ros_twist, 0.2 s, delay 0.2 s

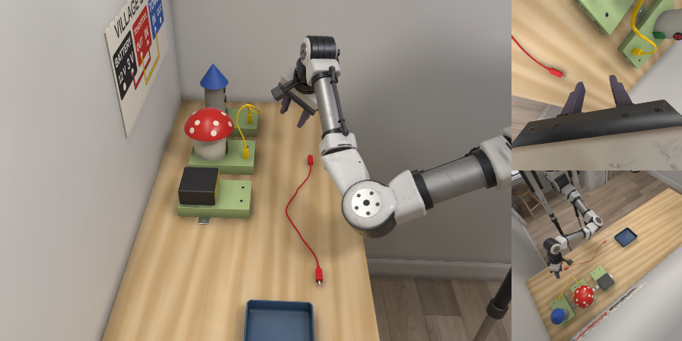R 730 -287 114, 23 -31 -92, 82 -45 36, 46. Base. Camera 654 736 763, 13 -77 -63, -99 -16 0

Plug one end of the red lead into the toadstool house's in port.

twist: {linear: {x: -0.045, y: 0.068, z: -0.022}, angular: {x: -0.45, y: 0.38, z: 0.39}}
gripper: {position: 0.046}
cmd_vel: {linear: {x: 0.000, y: 0.000}, angular: {z: 0.00}}
